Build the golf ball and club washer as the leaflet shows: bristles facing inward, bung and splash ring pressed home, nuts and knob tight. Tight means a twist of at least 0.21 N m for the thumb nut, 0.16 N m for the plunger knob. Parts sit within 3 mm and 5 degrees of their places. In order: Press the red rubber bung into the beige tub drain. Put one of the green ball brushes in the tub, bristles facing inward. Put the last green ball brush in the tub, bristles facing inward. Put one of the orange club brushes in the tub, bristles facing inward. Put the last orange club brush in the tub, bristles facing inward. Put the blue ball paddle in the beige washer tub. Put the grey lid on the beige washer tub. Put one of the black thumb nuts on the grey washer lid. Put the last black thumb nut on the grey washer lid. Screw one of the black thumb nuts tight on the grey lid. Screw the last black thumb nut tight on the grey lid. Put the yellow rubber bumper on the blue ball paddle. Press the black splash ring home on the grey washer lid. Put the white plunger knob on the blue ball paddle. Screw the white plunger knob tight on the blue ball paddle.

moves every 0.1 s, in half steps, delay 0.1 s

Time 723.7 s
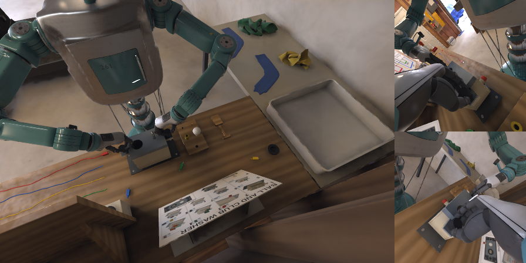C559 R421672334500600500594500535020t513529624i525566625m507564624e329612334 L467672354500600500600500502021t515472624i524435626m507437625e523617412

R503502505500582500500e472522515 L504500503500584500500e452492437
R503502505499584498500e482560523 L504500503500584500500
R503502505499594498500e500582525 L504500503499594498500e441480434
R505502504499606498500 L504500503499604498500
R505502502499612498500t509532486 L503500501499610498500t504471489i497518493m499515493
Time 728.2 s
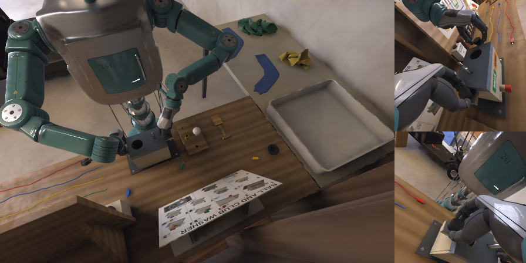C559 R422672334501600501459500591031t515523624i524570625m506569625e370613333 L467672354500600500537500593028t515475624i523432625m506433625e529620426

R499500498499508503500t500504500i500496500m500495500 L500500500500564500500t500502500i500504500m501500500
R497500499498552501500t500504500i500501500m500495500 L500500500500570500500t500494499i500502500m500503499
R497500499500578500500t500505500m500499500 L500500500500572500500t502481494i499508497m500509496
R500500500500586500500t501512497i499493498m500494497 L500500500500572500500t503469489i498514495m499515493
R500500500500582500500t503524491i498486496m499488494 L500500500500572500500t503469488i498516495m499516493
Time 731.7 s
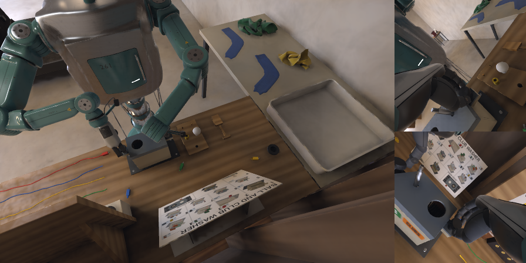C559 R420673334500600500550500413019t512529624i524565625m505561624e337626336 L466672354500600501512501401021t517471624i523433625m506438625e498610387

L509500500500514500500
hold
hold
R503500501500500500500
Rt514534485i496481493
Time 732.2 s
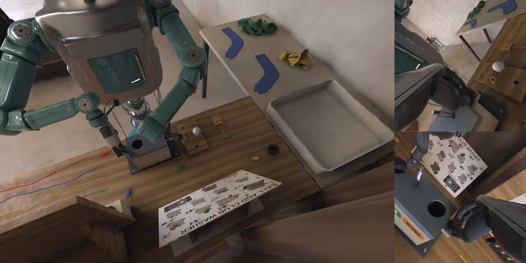C559 R420673334500600500550500413019t512529624i524565625m505561624e337626336 L466672354499600501504501400021t517471624i523433625m506438625e497610387

hold
hold
R503500501 Lt495470487
Rt510534485m501491496
hold
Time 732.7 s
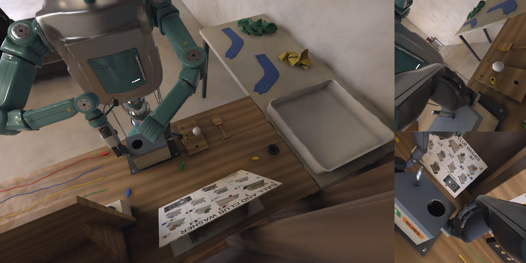C559 R420672334500600500550500414019t517529624i523566625m505560624e336626336 L466672354499600501504501400021t516471624i523433625m506438625e497610387

hold
R503500501t508533485
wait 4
R508500503t504519494i499488497m500495498
R514500506500496500500t500502500i500499500m500499500
R514500506500460500500t500499500i500501500m500501500
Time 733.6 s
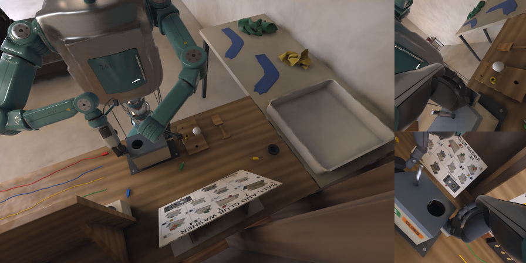C559 R420672333500600500551500414021t516528624i523567625m506560624e336626336 L466672354499600501504501400020t515471624i523433625m506438625e497610387

R513500507502418499500t501499500i499502500m500502500
R508500507502396499500t502500499i500503500m500501499
R505500504502392499500t501499499i500503500m500500499e457442495
R504500503502402499500t500494499i500509500m501508499
R502500499499412498500t499493500i501510500m501510500
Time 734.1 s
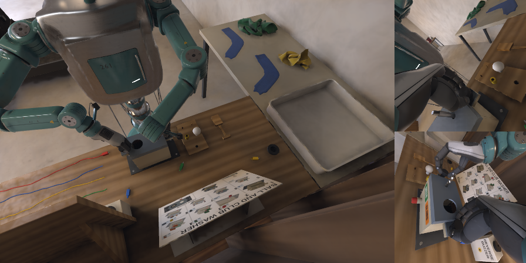C559 R421672335499600500598501480030t517523624i523571625m506567624e326615336 L466672354499600501504501400020t515471624i523433625m506438625e497610387

R499500498499414498500t498495501i501509500
R499498498500414500500t499499501i501505500m500503501
R502498499502414499500t499503500i501499500m500498500
R503498501502406499500t499506500i500496500m500496500
R502500504500404500500i500495500m500495500
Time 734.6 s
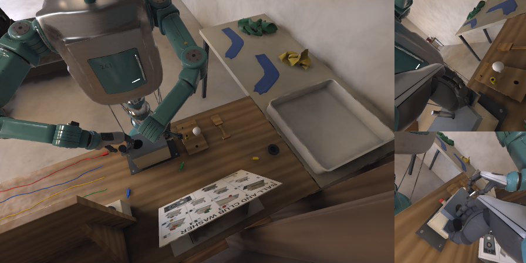C559 R421672334500600500583500556039t515521624i524578625m506572625e334614333 L466672354499600501504501400020t513471624i523434625m506437625e497610387

R504500503500438500500t500504500i500495500m500496500
R503500501500482500500t500504500i500495500m500496500e516496496
R501500502500524500500t500499500i500495500m500496500
R501500502500552500500i500495500m500496500
R501500502500564500500i500495500m500496500
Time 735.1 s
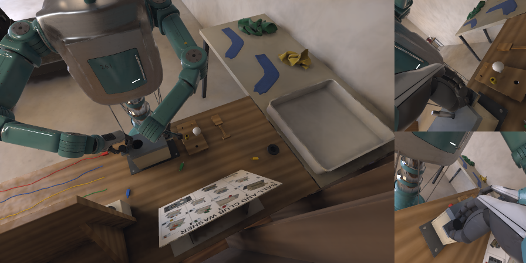C559 R421672334500600500578500562030t515523625i524570625m506566625e336614333 L466672354499600501504501400020t513471624i523434625m506437625e497610387

R500500500500566500500i500495500m500496500
R500500500500564500500i500495500m500496500e461480507
R500500500500564500500i500495500m500501500
R500500500500566500500i500495500
R500500500500566500500t500501500i500499500m500499500
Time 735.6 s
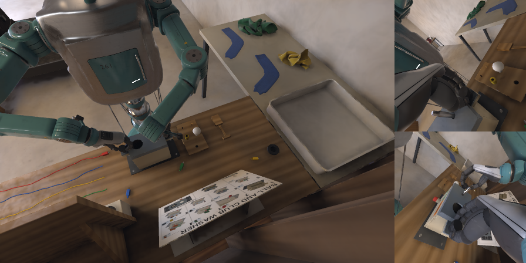C559 R421672334500600500600500508027t515523624i524563626m506565626e327611334 L466672354499600501504501400020t513471624i523434625m506437625e497610387

R500500500500566500500t501514497i499494498m500492497
R502500499500566500500t502527492i498488495m499485494
R501500497500566500500t504534487i497484493m499481491
R501498497500566500500i497485494
R500498496500568500500m499480491
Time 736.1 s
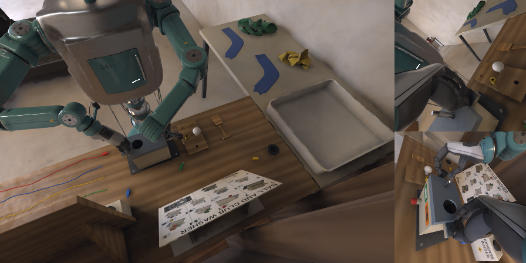C559 R421672335500600500588500452020t511527623i524560624m507565626e328617335 L466672354499600501504501400020t513471624i523434625m506437625e497610387

R500498496500568500500t509532488m498479491
R500500496500568500500i497487495
R498500496498564501500t512532487m498478490e549522495
R498498496499542503500
Rt515532488
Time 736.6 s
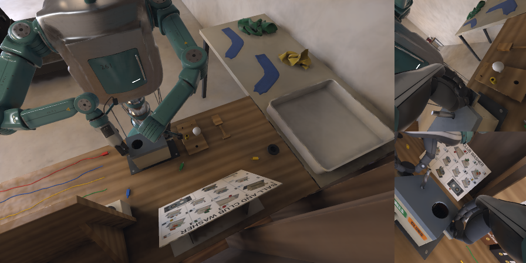C559 R422672335501600500552499415019t507528623i525559624m508566626e338623335 L466672354499600501504501400020t513471624i523434625m506437625e497610387

hold
Rt517532487m497477489
hold
Rt510517496i498494498m498488496 Lt499484495i499509498m500507497
Rt499500500i499500500m499500500 L507498501t500501500i500501500m500501500
R496498497t500499500i500501500m499501500 Li500499500m500499500
R496496497t500499500i500501500m500501500 L506496499t500501500i500498500m500498500
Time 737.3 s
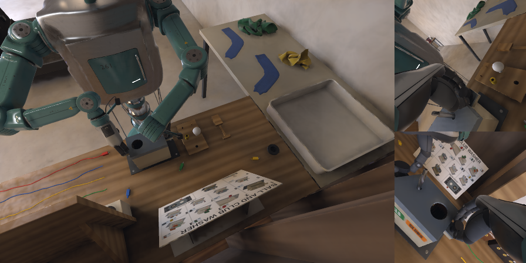C559 R422672335501600500551500414023t506526623i525560625m509568627e338623335 L467672354499600501504501400025t513474624i523433625m505436626e498610387

R496496497t501499500i500501500m500501500 Lt500500499i500497500m500498500
Rt500498499i499501499m500502499 L502496499t500501500i500497500m500498500
R499492498t503493500i500509500m499507499 L502480499t501508500i500492500m501491499e505480502
R499484498t506490501i501516500m498510499 L502452499t502510501i500491500m501487499e505456497
R498476501t506493501i499515500m498507499 L504438503498494501500t502505501i501496500m501494500e514448502
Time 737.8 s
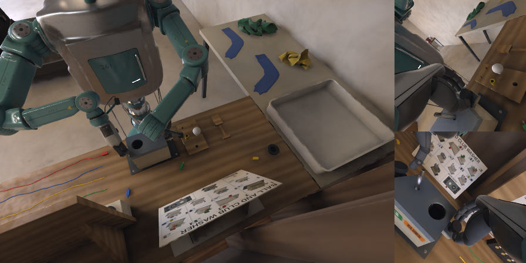C559 R421670334500600500550500414038t510519624i526571625m508574626e338622334 L467667354500600501504501400040t514480624i523424625m506425625e499605387

R499470503t504497501i498507501m499503500 L512446510500486500500t501503500i501498500m500497500e523452510
R501464502t503499500i498501500 L522478516500476500500i500501500m500501500e532472517
R503462501 L531516520500468500500
R500464500t501500500i500499500 L534542523500464500500t501500500i500501500m500501500
R500466500 L535550524500462500500
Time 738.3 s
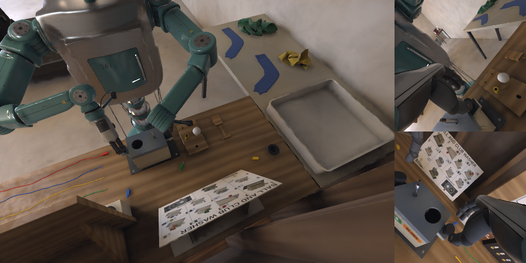C559 R421661334500600500551500414046t515516624i524578625m507578626e339617333 L473664358500600500526500403044t515483624i524424625m506423625e508601392

R499472498 L534552523500462500500t500498500i500501500m500501500
R499478498 L536552522501462502500t500494500i500503500m500503500
R501484497 L536552522500462500500t500499500i500501500m500501500e538522539
L536552522500462500500t500495500i500503500m500503500e536518538
L533546521500466500500t500501500i501500500m501500500
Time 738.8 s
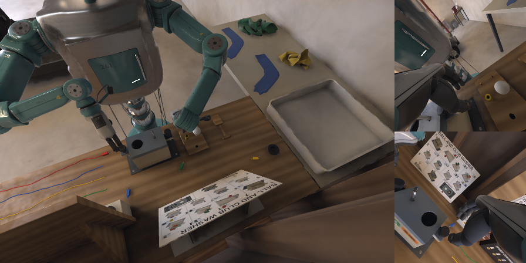C559 R421656334500600500551500414046t515516624i524577625m507578626e339615332 L482678364500600500558500418038t515479624i524426625m506426625e518607402

L527536517500472500500i500499500m500499500
L517524511500482500500i500499500m500499500
L507510505500492500500
Lt500501500
hold
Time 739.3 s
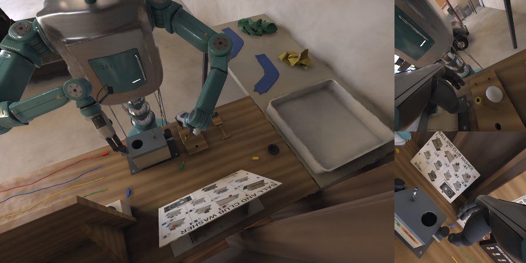C559 R421656334500600500551500414046t515516624i524577625m507578626e339615332 L486683366500600500569500427040t515480624i524425625m507425625e521610407

L500500500
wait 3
L500530500
L502562499
L499584503
L496586502e476542492
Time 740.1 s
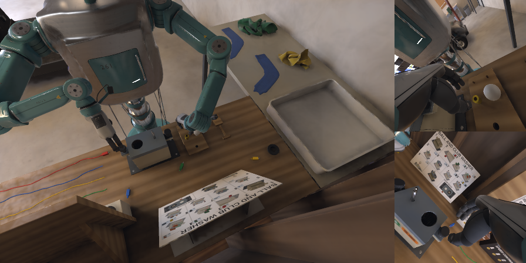C559 R421656334500600500551500414046t515516624i524577625m507578626e339615332 L487692366500600500569501427040t515481624i524425625m507425625e519616406

L497570504e477534491
L498548501e484522495
L500526500
hold
hold
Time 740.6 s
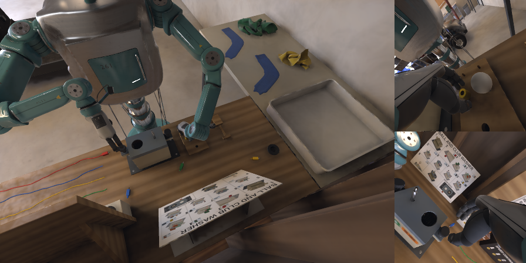C559 R421656334500600500551500414046t515516624i524577625m507578626e339615332 L486706367500600500569500427040t515481624i524425625m507425625e515622404

Lt500498500i500503500m500503500
Lt500495500i500505500m500505500
Li500505500m500505500
Lt500496500i500505500m500505500
Lt500497500i500505500m500505500
Lt500497500i500505500m500505500
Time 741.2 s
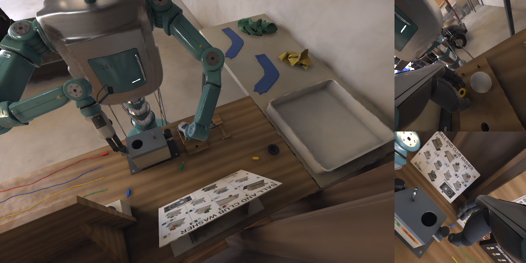C559 R421656334500600500551500414046t515516624i524577625m507578626e339615332 L486705367500600500569500427029t515476624i524432625m506432625e515622404

Lt500496500i500505500m500505500
Lt500496500i500505500m500505500
Lt500496500i500506500m500505500
Lt500496500i500506500m500505500
Lt500501500i500504500m500505500
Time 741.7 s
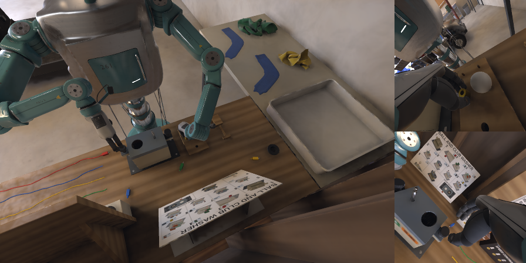C559 R421656334500600500551500414046t515516624i524577625m507578626e339615332 L486705367500600500569500427017t515471624i524440626m506439625e515622404

Lt500497499i499502499m500501499
Lt500492498i499503498m500502498
Lt501487497i499504498m500502498
Lt501489497m500503498
Li499505498m499505498
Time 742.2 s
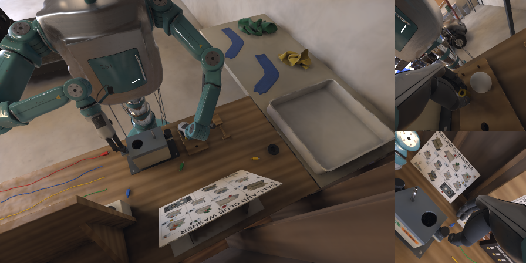C559 R421656334500600500551500414046t515516624i524577625m507578626e339615332 L486705367500600500569500427014t515469624i524441625m507440625e515622404

hold
Li499506498
hold
hold
L500482500
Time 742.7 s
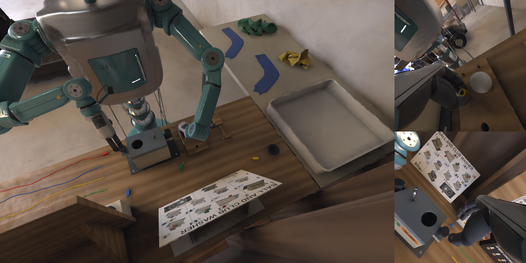C559 R421656334500600500551500414046t515516624i524577625m507578626e339615332 L486705367500600500569500427013t515469624i524441625m506441625e515622404

L500460500
L500436500500498500500
L496420502500494500500
L481408507500484500500e534448527
L465404516501474502500e536446531
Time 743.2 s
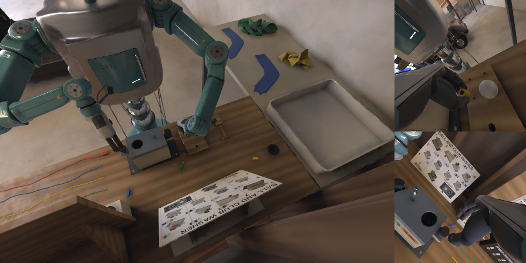C559 R421656334500600500551500414046t515516624i524577625m507578626e339615332 L486691367500600500571500430013t515469624i524441625m506441625e521613408

L457406520501466502500e535450536
L455410521501464502500e531456538
L455408521501462502500e527458538
L456408519501462502500e523458535
L459414512501462502500e518460531
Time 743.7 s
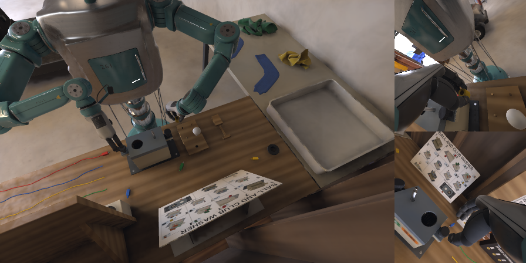C559 R421656334500600500551500414046t515516624i524577625m507578626e339615332 L474666372500600500589500455013t515469624i524441625m506441625e529600418

L460424505503462501500e511464521
L462438493503462501500
L463452481501464502500
L465468468499464503500
L469480458500462500500
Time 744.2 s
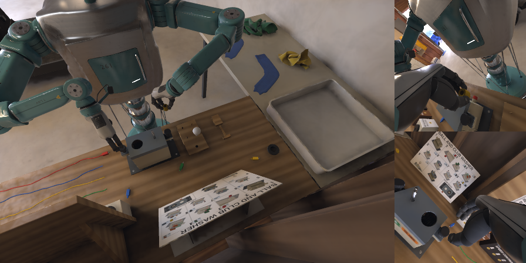C559 R421656334500600500551500414046t515516624i524577625m507578626e339615332 L464649371500600500599500487013t515469624i524441625m506441625e530593419

L471490449500462500500
L472498442500464500500e483482471
L473502440498464501500
L474504441498462501500
L476510445498464501500
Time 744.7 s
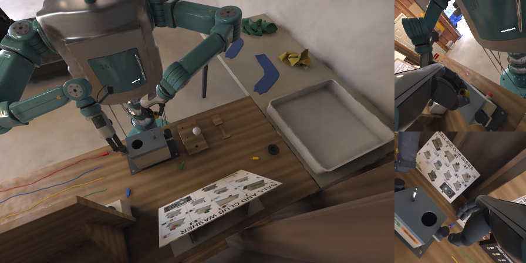C559 R421656334500600500551500414046t515516624i524577625m507578626e339615332 L456648356500600500598500521013t515469624i524441625m506441625e525589412

L479518450500468500500
L483528468500480500500
L491536487498490501500
L496526497
hold
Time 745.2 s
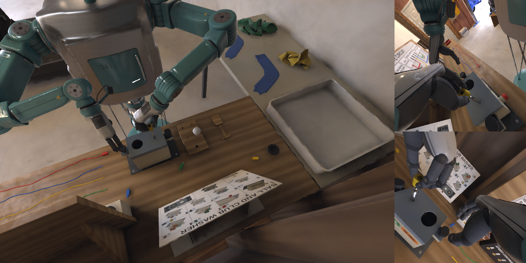C559 R421656334500600500551500414046t515516624i524577625m507578626e339615332 L452654348499600500592500540013t515469624i524441625m506441625e522591407

hold
hold
Lt501490498m501503499
hold
hold
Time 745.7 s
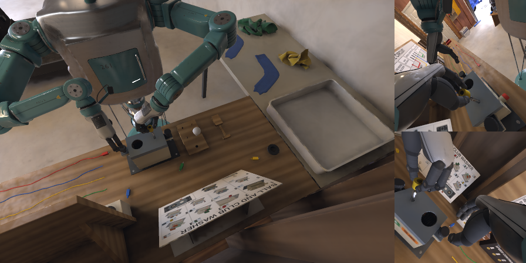C559 R421656334500600500551500414046t515516624i524577625m507578626e339615332 L452655348499600500592501540013t515469624i524441625m507441625e522591407

hold
hold
L503504501
L503508501
L501510502
L500510500
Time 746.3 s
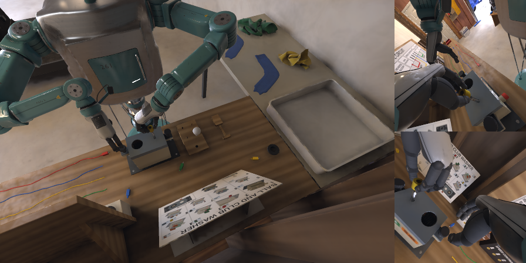C559 R421656334500600500551500414046t515516624i524577625m507578626e339615332 L452656348499600500592501540013t515469624i525441625m507441625e522591407

L500510500
L500510500
L500510500
L500510500e495494496
L500510500e495494496
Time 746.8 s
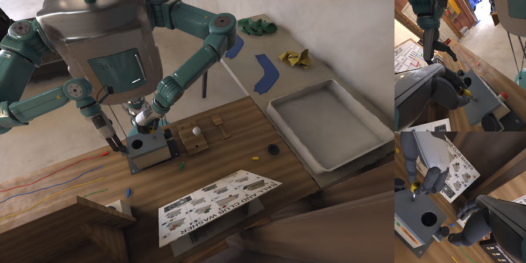C559 R421656334500600500551500414046t515516624i524577625m507578626e339615332 L452658348499600500592501540013t515469624i525441625m507441625e522592407

L500508500e499502498
Le499504498
hold
Lt502490497i498506498m499504498
hold
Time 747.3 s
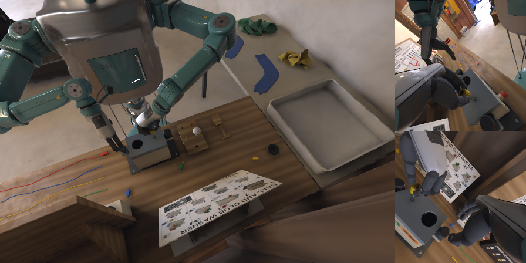C559 R421656334500600500551500414046t515516624i524577625m507578626e339615332 L453660348499600500592501540013t515469624i525441625m507441625e522592406

hold
L502514499
L502530499
L500538500
L501536502
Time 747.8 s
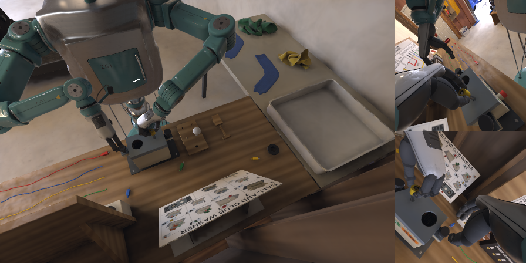C559 R421656334500600500551500414046t515516624i524577625m507578626e339615332 L453664348499600500592501540013t516469624i524441625m506441625e521595406

L502530504
L501526502
L500522500
L500516500
L500508500
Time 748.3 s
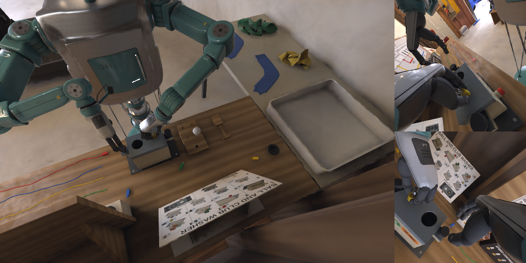C559 R421656334500600500551500414046t515516624i524577625m507578626e339615332 L453671348499600500592501540013t516469624i524441625m506441625e521599405

hold
hold
Lt501493498i499505499m500503499
Lt500497500i500502500m500501500
L500498500t500501500i500499500m500499500
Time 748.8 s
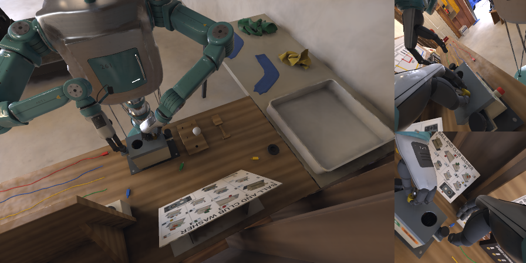C559 R421656334500600500551500414046t515516624i524577625m507578626e339615332 L453671348499600500592501540014t516469624i524440626m506441625e521599405

Lt500501500m500499500
L501498497t500502500i500498500m500498500
L499492498t500502500i500498500m500497500
L499466498t500505500i500492500m500493500
L504442498t500501500i500497500m500497500
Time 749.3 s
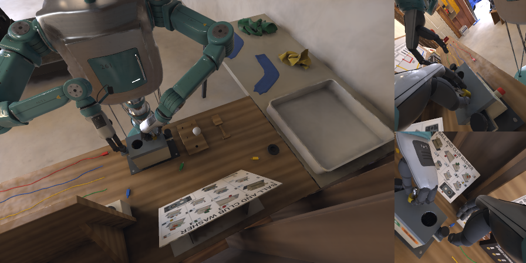C559 R421656334500600500551500414046t515516624i524577625m507578626e339615332 L453668348499600500592501540022t515473624i524436626m506436625e521598406

L522432502502494499500t500506500i500493500m500493500e516462521
L547440507505486502500t500502500i500498500m500497500e522460534
L578468511510476502500t500507500i500493500m500493500e535482554
L602496514511470503500t500502500i500498500m500498500e537498562
L610512517513466502500t500507500i500493500m500494500e537508566
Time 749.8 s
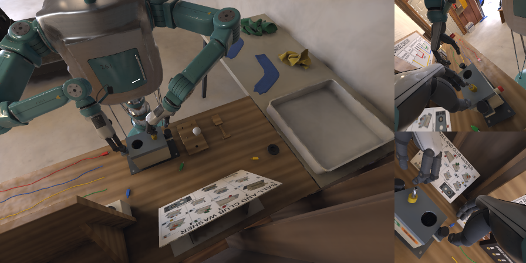C559 R421656334500600500551500414046t515516624i524577625m507578626e339615332 L468657350498600505584499554036t515479624i524428626m506428625e528591416

L610512517513466502500t500502500i500498500m500498500e531506565
L610514517513466502500t500507500i500494500m500493500
L610514517513466502500t500502500i500498500m500498500
L609516520513466502500t500507500i500494500m500494500
L609516520513466502500t500502500i500498500m500498500
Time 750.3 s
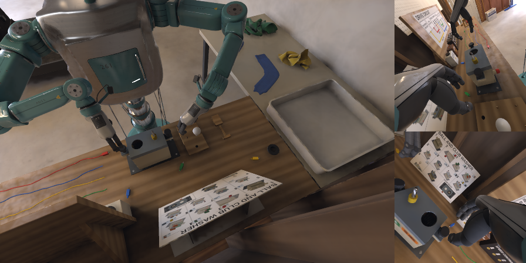C559 R421656334500600500551500414046t515516624i524577625m507578626e339615332 L496661355492599514564494577048t515485624i524422626m506422625e535594432

L609518522510466502500t500507500i499493500m500493500e511502542
L609520527509466500500t500502500i499498500m500498500
L609520531506464499500t500507500i500493500m500494500
L605524538505464497500t500503500i500498500m500498500
L603524541503464496500t500508500i500493500m500493500
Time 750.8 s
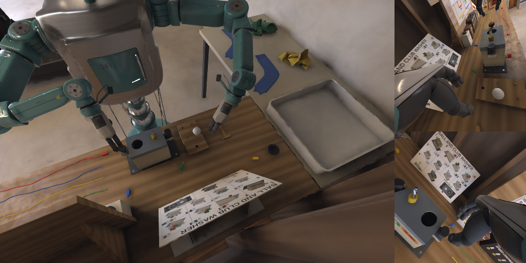C559 R421656334500600500551500414046t515516624i524577625m507578626e339615332 L525666363485597518536489592063t515493625i524415626m506415625e537597444

L599526543502464495500t500503500i500497500m500496500
L596530549500462491500t500505500i500494500m500494500e503502548
L594530555497462490500
L590532559494464489500
L587538563494464488500
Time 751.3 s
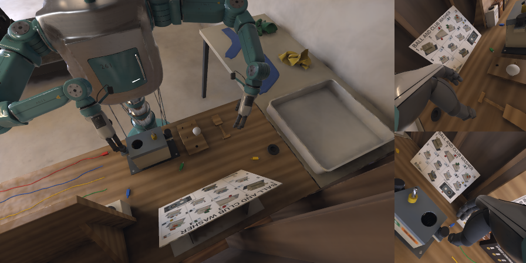C559 R421656334500600500551500414046t515516624i524577625m507578626e339615332 L550674376486598512503489599076t515499625i524408626m506408625e538599457

L582538563494464488500
L581538564494464488500
L581536564493464486500
L578534563494466485500
L564532554495470487500
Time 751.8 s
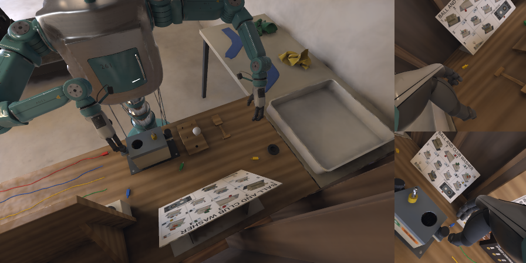C559 R421656334500600500551500414046t515516624i524577625m507578626e339615332 L572683392496600502470496595076t515499625i524408626m506408625e536601469

L549526542495476491500
L528514524
L511504508499496498500
hold
hold
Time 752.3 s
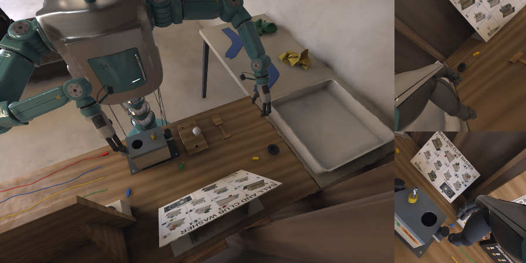C559 R421656334500600500551500414046t515516624i524577625m507578626e339615332 L579687398500600500459500591076t515499625i524408626m506408625e536602471

hold
B500504496
B500514485
B500528470
B501541456
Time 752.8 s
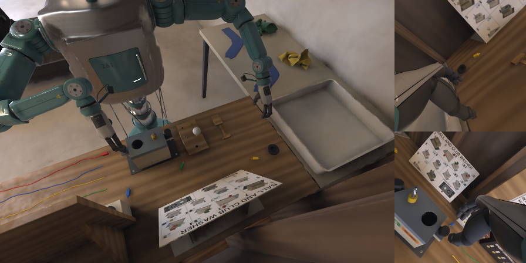C559 R421656335500600500547500411046t515516624i524577625m507578626e339615338 L581686392500600500464500593076t515499625i524408626m506408625e542602467

B502551445
B502557439
B502558438
B502554442
B502546450
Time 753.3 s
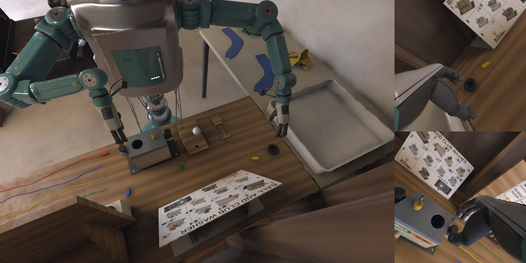C559 R427656343500600500526500403046t515516624i524577625m507578626e347615364 L595687363500600500485500599076t515499625i524408626m506408625e573602445

B501536461
B501522475
B501508490
hold
hold
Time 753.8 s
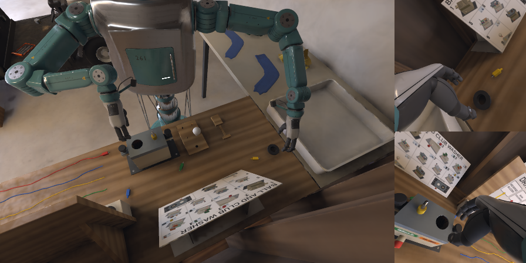C559 R429656345500600500518500402046t515516624i524577625m507578626e351615372 L598687351500600500494500600076t515499625i524408626m506408625e583602434

hold
hold
hold
hold
hold
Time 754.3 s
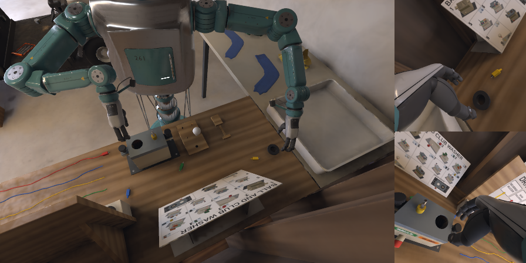C559 R428656345500600500518500402046t515516624i524577625m507578626e351615372 L598687351500600500493500600076t515499625i524408626m506408625e583602434

hold
L499500498
L496500497
L494500497500502500500
L493500495e497508499
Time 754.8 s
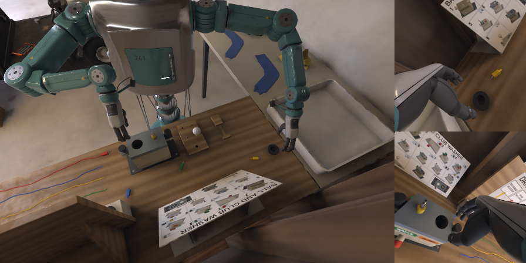C559 R428656345500600500518500402046t515516624i524577625m507578626e351615372 L597687351500600500494500600076t515499625i524408626m506408625e583602434

L495502494500502500500e498512501
L494502497e499510503
L494500497500502500500e498512501
L495500496e499508503
L497502499e499508503
